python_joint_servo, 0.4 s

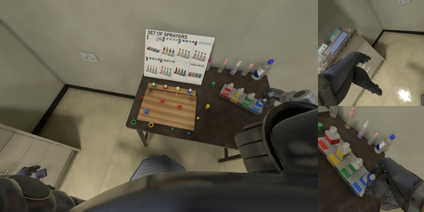R joints -83 -51 114 49 67 -46 -34, 340 -704 81, 1 -1 -100, 88 -47 2, 13, tips 18 27 107, 18 65 108, 6 45 63, -10 43 56, -22 41 51. L joints 49 -22 32 130 32 -79 -32, 179 430 165, 0 0 -100, -77 -64 0, 96, tips 15 12 123, 21 -106 124, 4 -106 125, -13 -107 122, -28 -104 102. Torso joints 651. Base. Camera 94 -16 743, 46 -10 -88, -21 -98 0
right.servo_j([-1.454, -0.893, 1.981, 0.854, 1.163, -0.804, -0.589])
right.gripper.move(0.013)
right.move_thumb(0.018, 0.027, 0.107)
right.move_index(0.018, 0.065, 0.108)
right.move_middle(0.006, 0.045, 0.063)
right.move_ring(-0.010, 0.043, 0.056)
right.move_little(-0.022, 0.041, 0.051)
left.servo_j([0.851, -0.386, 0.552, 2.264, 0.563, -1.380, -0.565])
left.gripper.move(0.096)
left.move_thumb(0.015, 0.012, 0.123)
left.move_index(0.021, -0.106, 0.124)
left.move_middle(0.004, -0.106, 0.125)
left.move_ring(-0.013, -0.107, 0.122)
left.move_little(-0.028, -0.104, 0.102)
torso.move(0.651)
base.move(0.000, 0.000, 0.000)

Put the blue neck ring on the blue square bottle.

right.servo_j([-1.474, -0.880, 2.007, 0.822, 1.161, -0.794, -0.618])
right.gripper.move(0.000)
right.move_thumb(0.017, 0.031, 0.104)
right.move_index(0.019, 0.057, 0.105)
right.move_little(-0.021, 0.041, 0.052)
left.servo_j([0.851, -0.387, 0.550, 2.266, 0.563, -1.379, -0.563])
